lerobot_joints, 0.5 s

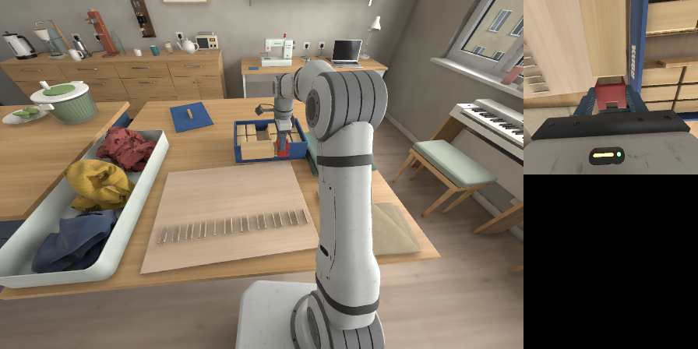R joints -11 30 82 -1 68 -88, 640 107 1003, 0 -1 -100, 99 15 0, 55. Torso joints 432. Base. Head 3 46. Camera 5 154 1465, 70 3 -72, 5 -100 0
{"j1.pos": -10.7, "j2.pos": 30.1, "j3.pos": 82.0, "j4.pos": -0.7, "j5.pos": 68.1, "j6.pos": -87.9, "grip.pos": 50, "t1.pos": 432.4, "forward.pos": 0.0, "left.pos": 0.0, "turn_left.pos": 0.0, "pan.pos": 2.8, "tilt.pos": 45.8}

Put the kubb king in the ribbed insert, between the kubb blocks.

{"j1.pos": -12.1, "j2.pos": 34.3, "j3.pos": 66.9, "j4.pos": -0.4, "j5.pos": 79.6, "j6.pos": -53.6, "grip.pos": 41, "t1.pos": 432.5, "forward.pos": -0.2, "left.pos": 0.0, "turn_left.pos": 0.0, "pan.pos": 2.7, "tilt.pos": 45.8}
